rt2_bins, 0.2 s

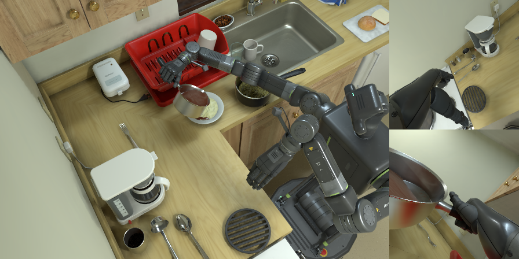R 493 -687 167, 80 18 -57, 47 41 78, 0, tips 64 95 80, 22 30 65, 5 34 68, -11 35 64, -28 39 63. L 435 -41 375, 0 0 -100, -100 0 0, 96, tips 15 12 123, 21 -106 124, 4 -106 125, -13 -107 122, -28 -104 102. Camera 840 324 1485, -22 -48 -85, -86 50 -6

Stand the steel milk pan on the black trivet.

0 126 129 128 129 128 131 255 128 128 128 128 128 128 128 128 128 128 128 128 128 128 128 128 128 128 128 128 128 0 128 128 128 128 128 128 128 128 128 128 128 128 128 128 128
